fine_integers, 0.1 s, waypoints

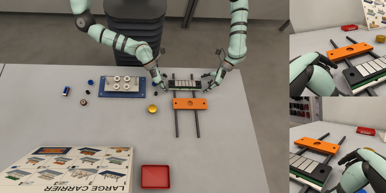R 414 166 30, 1 64 -77, 100 -1 1, 50, tips 13 -3 105, 12 82 105, 5 36 62. L 412 363 31, 0 -65 -76, -100 0 0, 50, tips 13 3 104, 12 -82 105, 5 -37 62. Base. Camera 814 41 792, -39 2 -92, -1 100 3
41426,16580,2953,-18248,-18200,-6683,5008,1299,-347,10469,1230,8227,10527,541,3614,6181,41236,36286,3114,18159,-18162,6673,4992,1285,331,10417,1215,-8176,10542,534,-3666,6203,0,0,0

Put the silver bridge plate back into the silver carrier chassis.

41426,17374,2492,-18246,-18202,-6685,4973,1213,-391,10449,1235,8179,10525,542,3648,6168,41345,35565,2524,18153,-18162,6676,4921,1283,320,10419,1218,-8192,10539,536,-3666,6156,1,-3,-2
